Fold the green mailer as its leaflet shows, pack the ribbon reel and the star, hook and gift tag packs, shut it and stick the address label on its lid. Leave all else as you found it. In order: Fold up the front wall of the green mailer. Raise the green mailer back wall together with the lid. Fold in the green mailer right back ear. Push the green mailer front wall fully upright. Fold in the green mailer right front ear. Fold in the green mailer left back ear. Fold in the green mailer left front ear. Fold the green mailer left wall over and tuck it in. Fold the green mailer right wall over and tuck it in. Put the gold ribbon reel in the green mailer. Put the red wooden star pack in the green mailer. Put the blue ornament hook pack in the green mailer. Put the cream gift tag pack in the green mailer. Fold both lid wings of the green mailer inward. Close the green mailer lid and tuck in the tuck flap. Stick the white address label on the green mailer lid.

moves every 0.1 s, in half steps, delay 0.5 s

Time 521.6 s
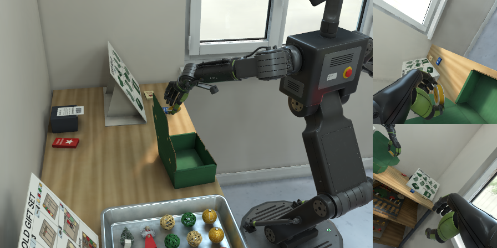C530 R622693732443582500418443499046t515516625i521577625m504577625r487578622l473580609e738686718 L497687608461592501499500400047t515485624i521420626m504425625r488429622l473427609e570615550

hold
hold
hold
hold
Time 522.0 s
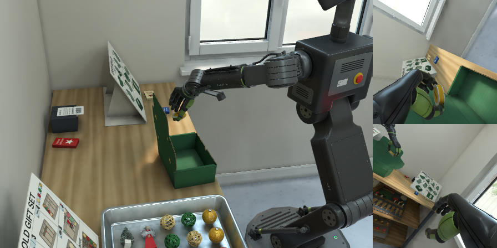C530 R627693722443582500418443499046t515516625i521577625m504577625r487578622l473580609e743686705 L501687598461592501500501400047t515485624i521420626m504425625r488429622l473427609e575615538

Li498516497
hold
hold
L499514503499498503500
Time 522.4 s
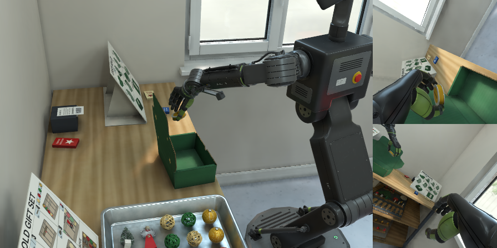C530 R626694722443582499418443499046t515516625i521577625m504577625r487578622l473580609e744686705 L501687599461592500499500400047t515485624i521420626m504425625r488429622l473427609e575615537

L501532502499496507500
L503552501501492511500
L503566501501490515500
L500572500500490518500
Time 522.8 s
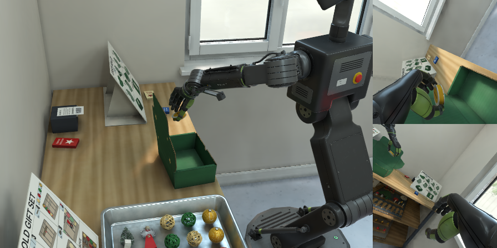C530 R627694722443582500418443499046t515516625i521577625m504577625r487578622l473580609e744686705 L501687598461592501500500400047t515485624i521420626m504425625r488429622l473427609e576615537

L498572501500490518500
L496572502501490515500
L494574501502492513500
L490572498502492513500
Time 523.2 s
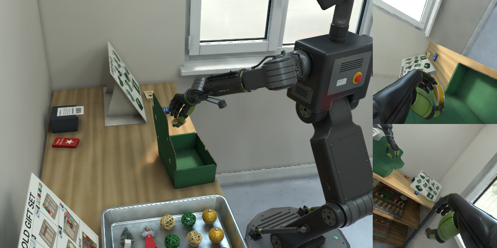C530 R627694722443582500418443499046t515516625i521577625m504577625r487578622l473580609e744686705 L501693598457590499503501400047t515485624i521420625m504425625r488429622l473427609e575617537

L490568498502492513500e482562496
L492566497502496508500
L494564496500498504500
L497556499
